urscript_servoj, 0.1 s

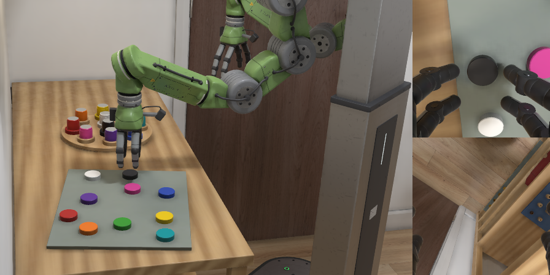R joints -17 -36 89 65 105 165 32, 410 -97 140, 0 0 -100, 0 100 0, 126, tips 18 -74 147, 18 74 147, -18 74 147, -18 -74 147. L joints 56 -16 58 72 118 151 9, 298 515 61, 0 -1 -100, -61 79 -1, 43, tips 19 29 146, 18 -30 146, -18 -30 146, -18 30 146. Torso joints 682. Base. Camera -798 1705 802, 54 -75 -39, -80 -60 5
servoj([-0.2940, -0.6234, 1.5498, 1.1377, 1.8288, 2.8802, 0.5515]) # right
rq_move(0) # right
set_thumb([0.018, -0.074, 0.147]) # right
set_index([0.018, 0.074, 0.147]) # right
set_middle([-0.018, 0.074, 0.147]) # right
set_ring([-0.018, -0.074, 0.147]) # right
servoj([0.9757, -0.2868, 1.0090, 1.2614, 2.0610, 2.6292, 0.1634]) # left
rq_move(168) # left
set_thumb([0.019, 0.029, 0.146]) # left
set_index([0.018, -0.030, 0.146]) # left
set_middle([-0.018, -0.030, 0.146]) # left
set_ring([-0.018, 0.030, 0.146]) # left
set_torso([0.682])
set_base([0.000, 0.000, 0.0000])

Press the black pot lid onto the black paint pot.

servoj([-0.2946, -0.6252, 1.5503, 1.1397, 1.8283, 2.8801, 0.5519]) # right
servoj([0.9751, -0.2845, 0.9935, 1.2715, 2.0658, 2.6150, 0.1779]) # left
rq_move(169) # left
set_base([0.000, 0.000, -0.0001])
